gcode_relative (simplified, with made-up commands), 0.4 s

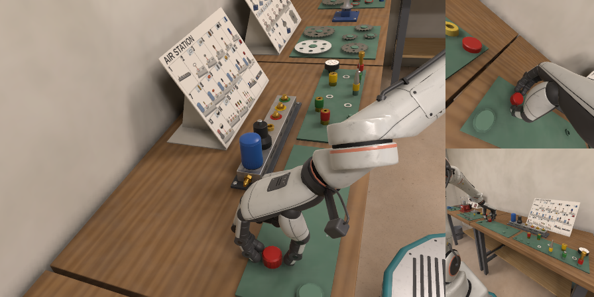R 547 381 25, 0 0 -100, 100 1 0, 40, tips 22 36 177, 34 97 178, 9 98 178, -14 57 93, -30 55 85. Base. Camera 396 801 598, 38 -72 -58, -92 -37 -13

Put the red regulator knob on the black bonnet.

G91 G1 X0.0 Y0.0 Z0.0 A0.0 B0.0 C0.0 S26.0
M100 (thumb) 0.2 5.4 0.0
M100 (index) 0.0 -6.3 0.0
M100 (middle) 0.0 -6.4 0.0
